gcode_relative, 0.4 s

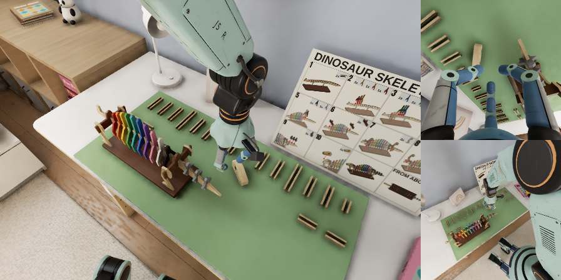R 401 -204 120, -1 -1 -100, -26 97 -1, 33, tips 0 -25 146, 21 13 147, -21 13 147. Base. Camera 69 -253 600, 60 18 -78, 29 -96 0

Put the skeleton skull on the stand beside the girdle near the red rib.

G91 G1 X32.2 Y-15.9 Z-40.3 A1.0 B0.1 C16.0 S33.3
